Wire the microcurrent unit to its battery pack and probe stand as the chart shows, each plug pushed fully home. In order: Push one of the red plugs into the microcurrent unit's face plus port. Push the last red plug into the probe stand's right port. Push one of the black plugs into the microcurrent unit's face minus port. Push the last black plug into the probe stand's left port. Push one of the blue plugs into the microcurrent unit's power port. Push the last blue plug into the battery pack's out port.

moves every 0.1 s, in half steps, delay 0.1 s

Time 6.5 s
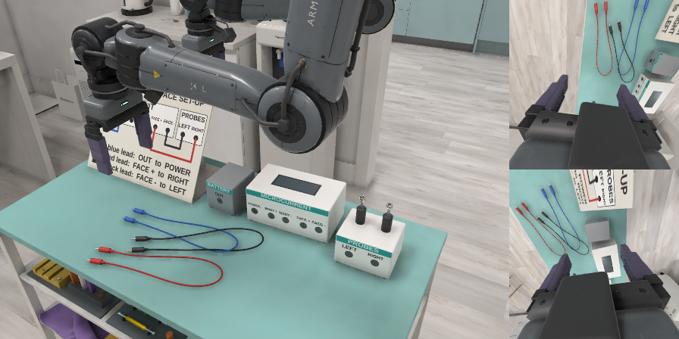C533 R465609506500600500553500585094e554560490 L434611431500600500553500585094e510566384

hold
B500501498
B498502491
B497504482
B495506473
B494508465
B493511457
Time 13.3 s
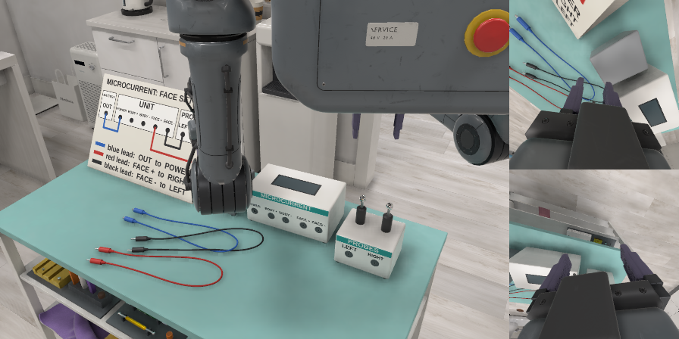C533 R572648509500600500599500490094e596600422 L461658489498600502594501534026e480606400

L426518460503466501500
L425518461503466501500
L422520460501466504500
L422520460501466504500
L424520459501466502500
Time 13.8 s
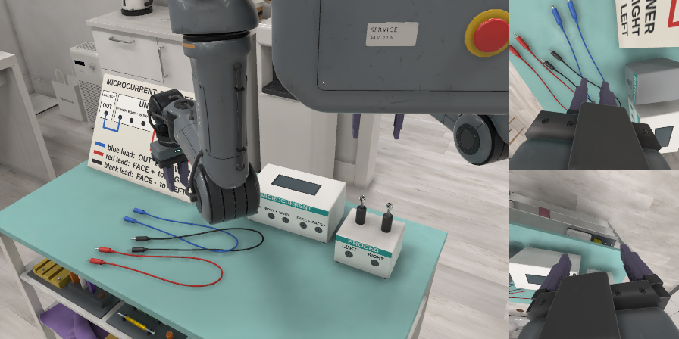C533 R571648509500600500599500490094e596600422 L439664478496600503578502563026e482606396

L426522460501466502500
L425522461503466501500
L424522459503466501500
L424524459501466504500
L428530460501466504500
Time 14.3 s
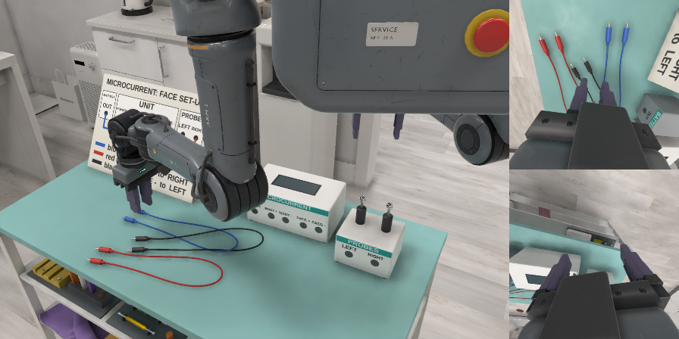C533 R572648509500600500599500490094e596600422 L418670467494600503553501585026e484606401

L433534462501466502500
L441536466501470502500
L445534471501474502500
L456528477501478502500
L467520484501482502500
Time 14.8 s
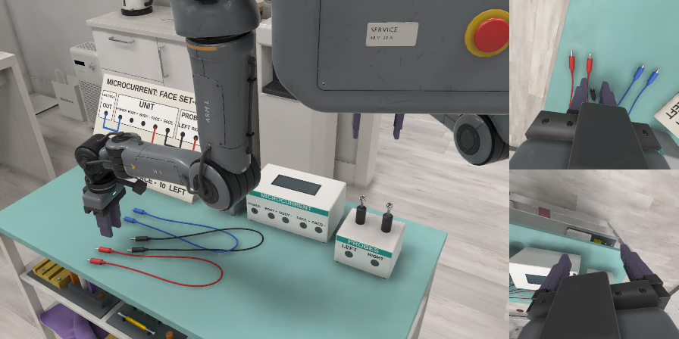C533 R571648509500600500599500490094e596600422 L402680458492600502528500596026e480606408

L482512492501490502500
L495504498
hold
hold
L499518503500502500500
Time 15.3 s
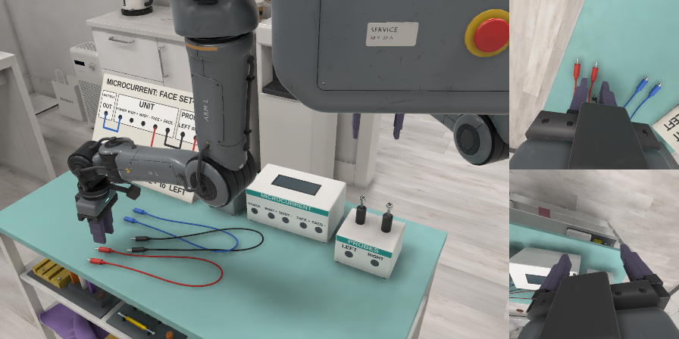C533 R572648509500600500599500490094e596600422 L400681456492600502523500597026e479606410

L499538504500504500500
L499544504500504500500
L499540503
L496532501
L496522499
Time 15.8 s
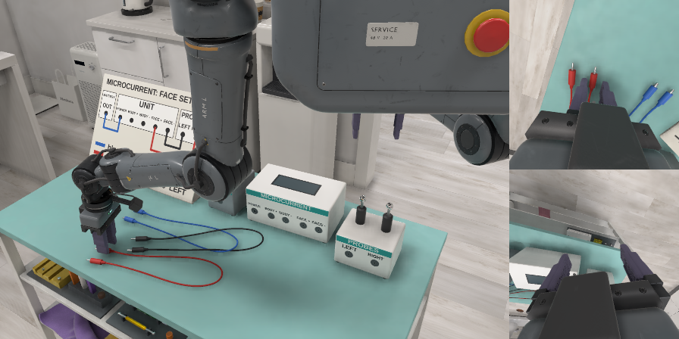C533 R572648509500600500600500490094e596600422 L400692457492600502526500597026e477606413

L498510501
L500502500
hold
hold
L502500499500500500474
hold
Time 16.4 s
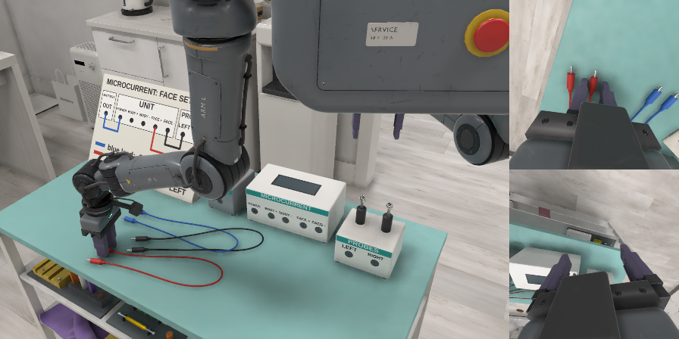C533 R572648509500600500599500490094e596600422 L399693457492600502526500597026e477606414

hold
hold
hold
hold
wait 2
L498500501e495500493
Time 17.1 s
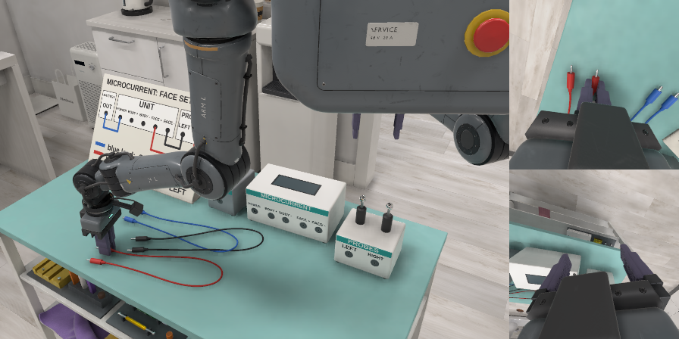C533 R572648509500600500599500490094e596600422 L400693457492600502525500597011e477606414

Le489502476
Le483502466
Le481500464
Le478498468
Le474498469
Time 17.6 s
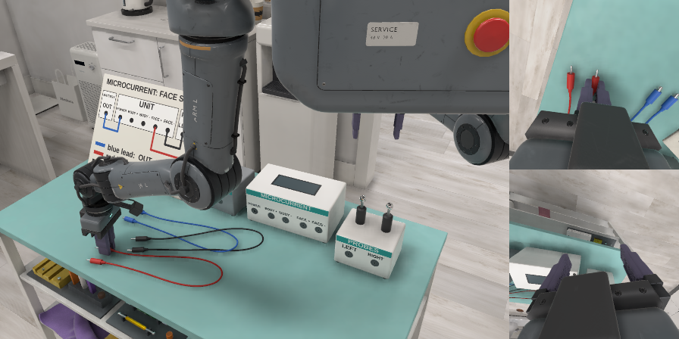C533 R572648509500600500600500490094e596599422 L399693457491600501526501597011e472606406

Le472496470
Le469496473
L500496500e472494476
L504478499e494498483
L512460498500504500500
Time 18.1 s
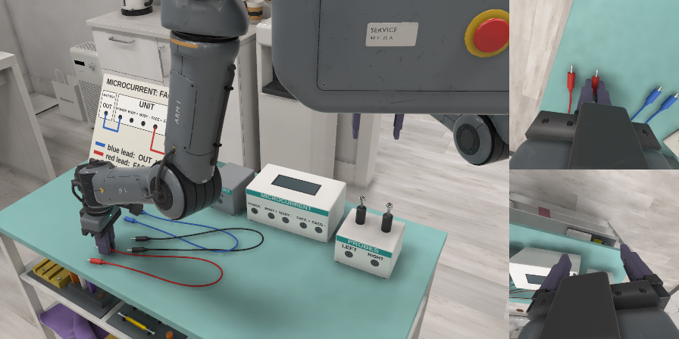C533 R571648509500600500600500490094e596600422 L400691457491600502526501597011e466605398

L530456496500518500500
L543456495500530500500
L550458493500534500500
L554460491499536498500
L557466493499536498500
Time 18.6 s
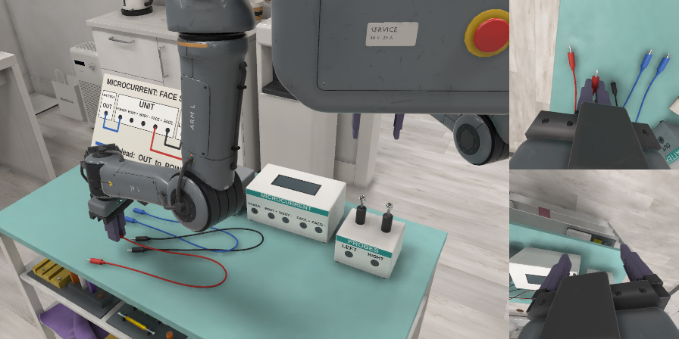C533 R572648509500600500599500490094e596600422 L413677455492600504553500585011e477606392

L559472492500536500500
L562480491500536500500
L567490491499534498500e526494472
L568496495499534498500
L568498493499536498500
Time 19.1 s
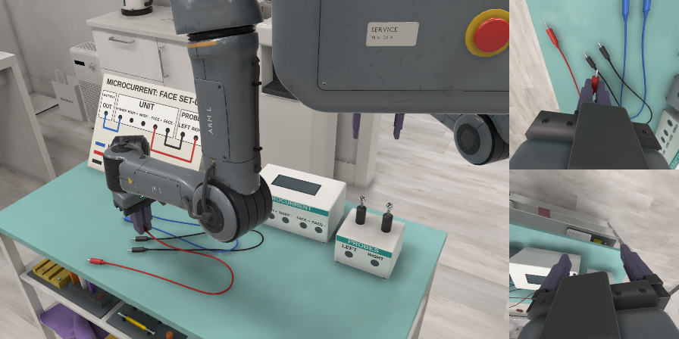C533 R572648509500600500599500490094e596599422 L429673453494600506576501565011e486604383

L571502492500536500500
L572502493500536500500
L571500490499536498500
L571500492501534497500
L573500491500534500500
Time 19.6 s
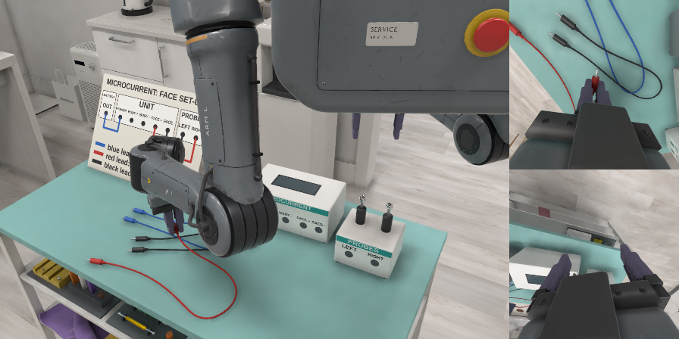C533 R572648509500600500600500490094e596600422 L449673451497600508594500535011e486600370

L571500490500536500500
L569500492502536499500
L571500492500534500500
L571500490499534498500
L569500490499536498500
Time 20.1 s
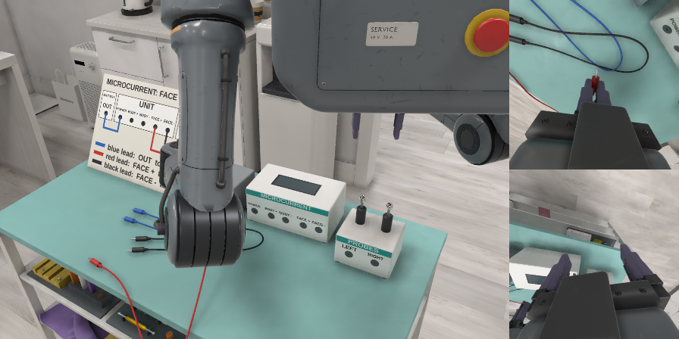C533 R571648509500600500599500490094e596600422 L469673448499600508600501501011e475595360

L568500488500536500500
L567500487500536500500
L570500488499536498500
L571502492499534498500
L566506500500534500500
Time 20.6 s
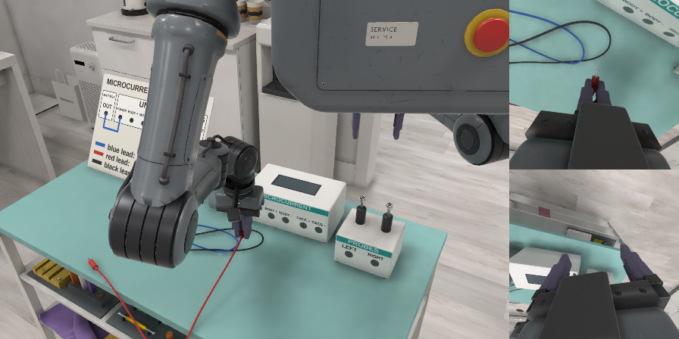C533 R572648509500600500600500490094e596600422 L489673445502600508594501467011e460592361

L556510508500532500500
L548518521499520498500
L543524531
L530520530
L515514524
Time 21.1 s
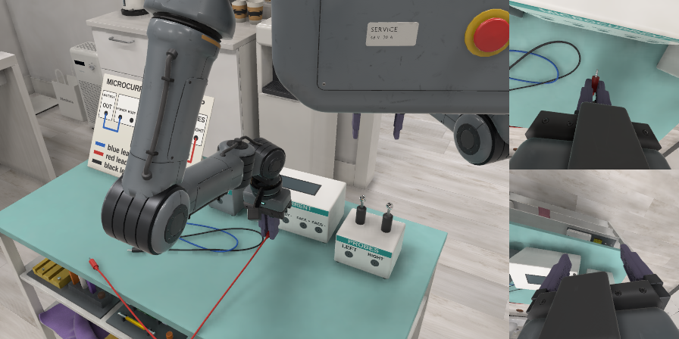C533 R572648509500600500599500490094e596600422 L501678451504600507588500453011e457597373

L507508513
L504504505502500499500
hold
hold
hold
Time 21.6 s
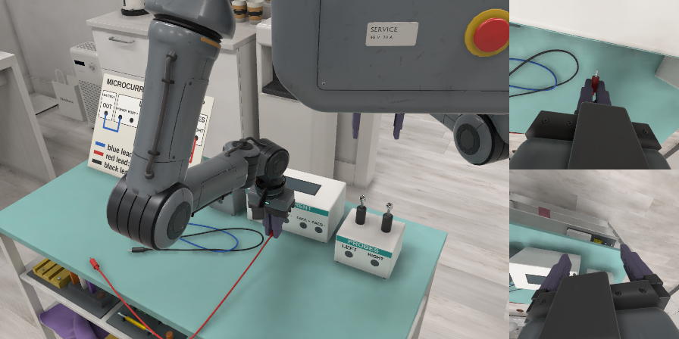C533 R571648509500600500600500490094e596600422 L502679453504600508588500453011e457598375

L504500501
L520506497
L537514491
L548518491
L552518496
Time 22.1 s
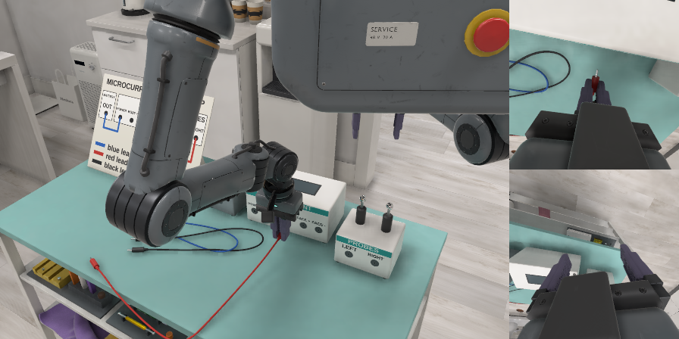C533 R572648509500600500599500490094e596600422 L509682451504600508588500453011e456599379

L543512514
L529506528
L518502527
L511502519
L506500511
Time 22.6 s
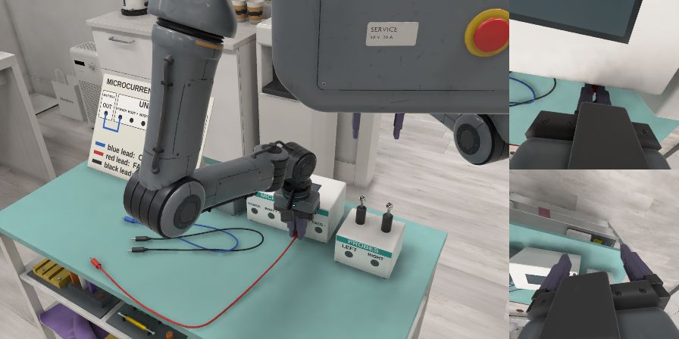C533 R572648509500600500599500490094e596600422 L517684457504600508588500453011e461602386

hold
hold
hold
L501498504
L505498507
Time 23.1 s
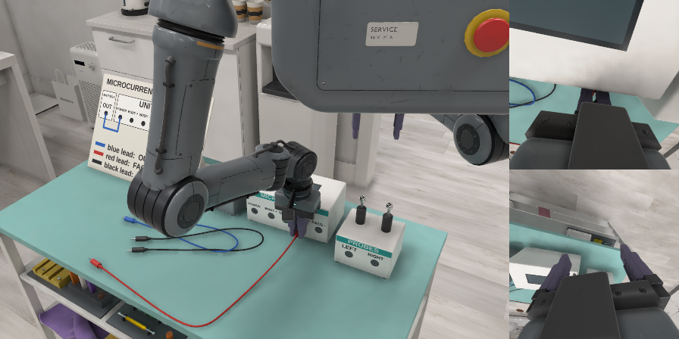C533 R571648509500600500600500490094e596600422 L517684457504600507588500453011e461602387

L506498511
L507498513
L507496514
L507496514
L510496516
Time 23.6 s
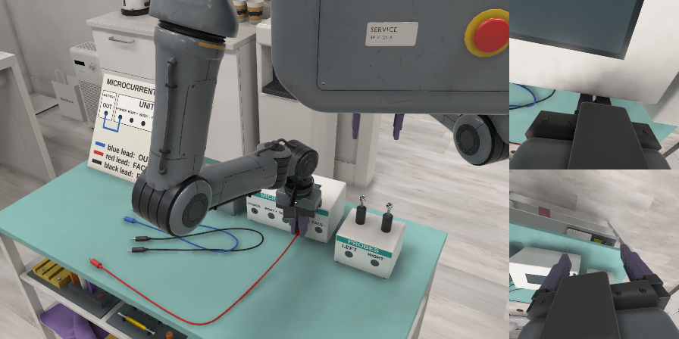C533 R571648508500600500600500490094e596600422 L518684458503600507588500453011e463603388

L511496519
hold
hold
hold
L501500504
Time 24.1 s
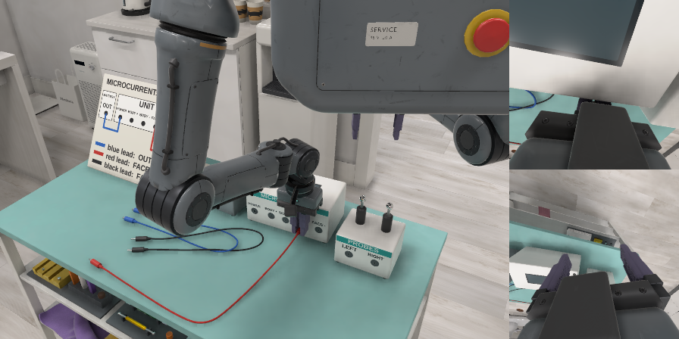C533 R571648508500600500600500490094e596600422 L519684459503600507588500453011e464603389

L499502496
L496502495
hold
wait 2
L498502494498500501515
hold
